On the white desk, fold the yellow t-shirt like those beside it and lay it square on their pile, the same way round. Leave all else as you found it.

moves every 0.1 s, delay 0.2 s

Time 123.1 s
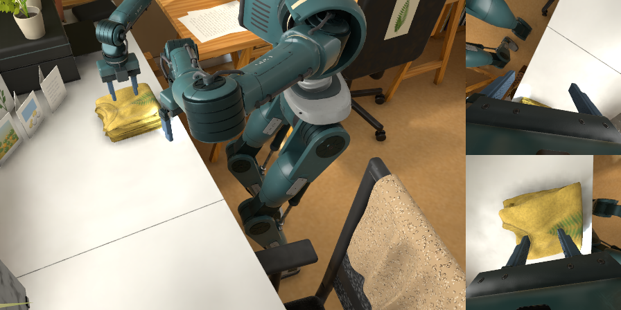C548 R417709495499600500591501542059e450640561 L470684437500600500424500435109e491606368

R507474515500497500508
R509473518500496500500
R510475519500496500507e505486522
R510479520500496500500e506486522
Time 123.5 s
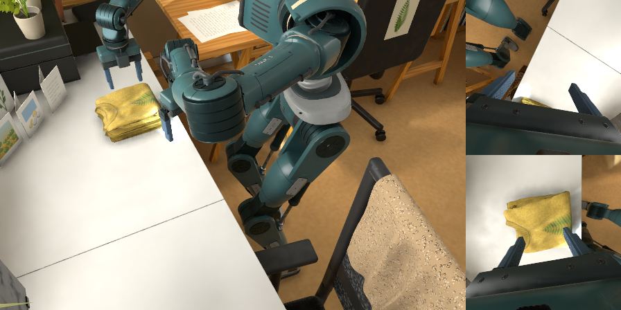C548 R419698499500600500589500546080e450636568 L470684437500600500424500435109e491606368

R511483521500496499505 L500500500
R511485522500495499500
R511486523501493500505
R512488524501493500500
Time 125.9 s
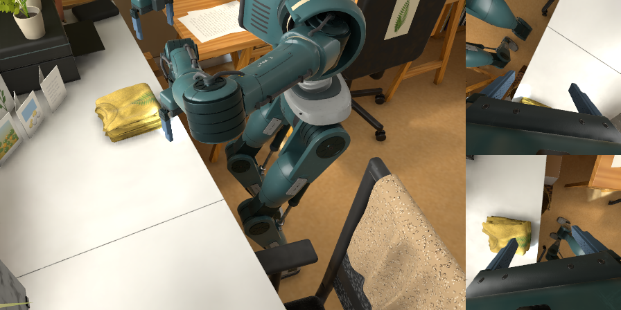C548 R438679537500600500570500571108e475622603 L470684437500600500424500435109e491606368

hold
hold
hold
hold
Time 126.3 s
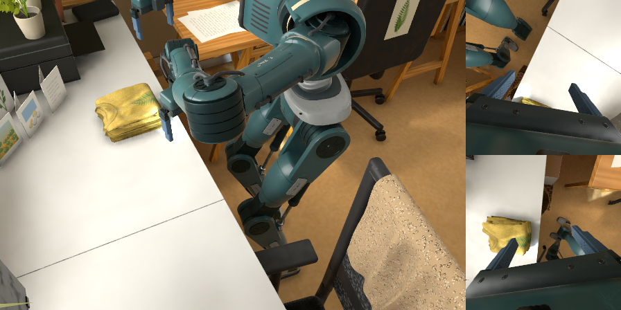C548 R438679537500600500570500571108e475622603 L470684437500600500424500435109e491606368

done
